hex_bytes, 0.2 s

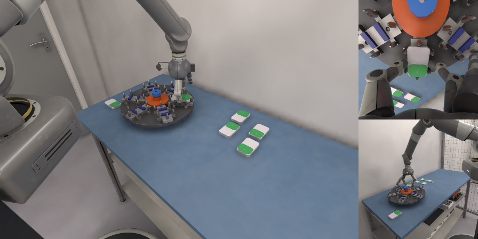R -13 461 788, 0 100 0, 17 0 98, 49, tips 0 -38 176, 30 121 160, 0 34 178, -30 122 160. Base. Camera 556, -3 61 79, 100 5 0

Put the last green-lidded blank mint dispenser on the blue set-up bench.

8008037DA800800800C7A8008377F18007C78248007E07F18007CC826800800800
